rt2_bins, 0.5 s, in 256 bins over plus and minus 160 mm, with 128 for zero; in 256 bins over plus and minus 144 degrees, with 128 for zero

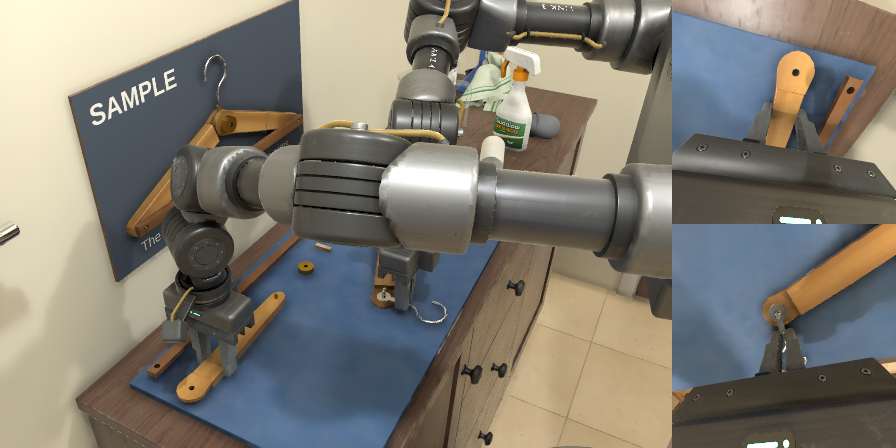R 432 39 31, 0 0 -100, -20 -98 0, 7. L 658 233 27, 0 0 -100, 98 -22 0, 33. Camera 328 781 675, 23 -80 -56, -96 -27 0

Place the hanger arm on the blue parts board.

0 128 128 126 128 128 128 255 124 123 149 128 128 122 255
